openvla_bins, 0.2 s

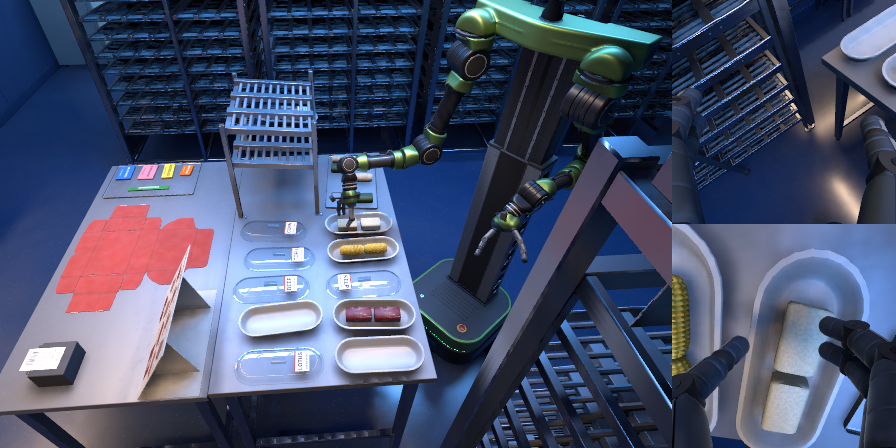R 38 -25 1755, -14 74 66, -36 -66 66, 58, tips 0 -38 146, 12 37 147, -12 37 146. L 549 103 1373, -26 93 -24, -81 -8 58, 126, tips 0 75 145, 12 -74 147, -12 -74 147. Base. Camera 1289, 0 -72 -69

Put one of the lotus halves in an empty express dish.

128 128 128 128 128 128 118 128 128 128 128 128 128 128 128 128 128 128 128 128 128 128 255 128 128 128 128 128 128 128 128 128 97 109 104
